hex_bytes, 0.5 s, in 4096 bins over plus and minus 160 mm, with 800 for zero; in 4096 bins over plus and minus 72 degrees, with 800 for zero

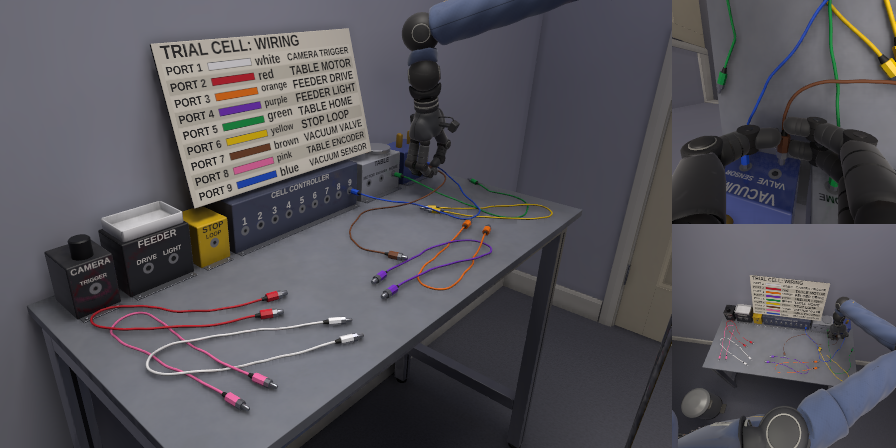R 255 451 1339, 17 97 17, -68 24 -70, 4, tips 0 -15 157, 15 8 160, -15 15 160. Camera 505, 0 41 91, 100 0 0

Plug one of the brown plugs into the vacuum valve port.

6E978A8738037F97E9FFF8007E181880082481980081980D
